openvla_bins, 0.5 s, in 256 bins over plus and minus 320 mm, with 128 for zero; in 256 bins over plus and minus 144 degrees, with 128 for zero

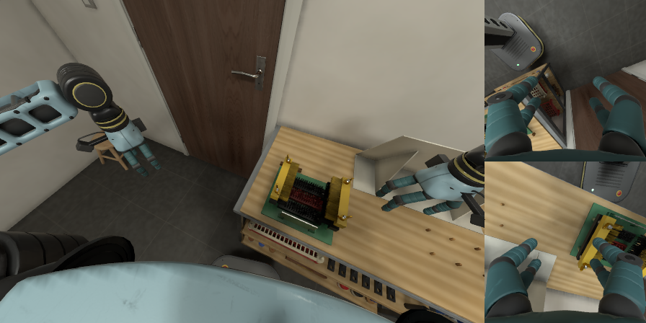R 400 99 397, 0 58 81, -100 -7 4, 79, tips 19 -48 131, 19 47 131, -19 48 131, -19 -48 131. L -288 -9 478, 0 58 82, -62 -64 45, 79, tips 19 48 131, 19 -47 131, -19 -48 131, -19 47 131. Base. Head 11 54. Camera 615, 0 -58 -81

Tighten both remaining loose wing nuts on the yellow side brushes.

done
